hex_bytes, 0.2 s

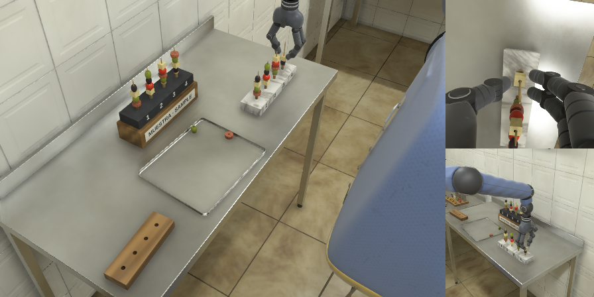R 232 952 1466, 0 100 1, 87 0 -49, 25, tips 0 -25 177, 15 23 178, -15 23 178. Base. Camera 1070, 0 71 71, 100 0 0

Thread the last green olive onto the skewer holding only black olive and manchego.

7EE803617800800800D52800800800800800800800800800800800800
